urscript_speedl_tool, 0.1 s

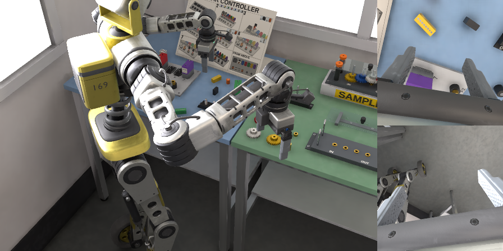R 184 880 918, 0 100 0, 38 0 -92, 110. L 35 1127 1641, 0 100 0, -34 0 -94, 73. Base. Camera 1232, -3 67 75, 100 4 0

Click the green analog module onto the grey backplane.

speedl(in_tool([0.000, 0.000, 0.000, 0.00, 0.00, 0.00]), a=5) # right
rq_move(0) # right
speedl(in_tool([0.253, 0.087, 0.006, 0.00, -0.02, -0.39]), a=5) # left
rq_move(86) # left
set_base([0.000, 0.000, 0.00])
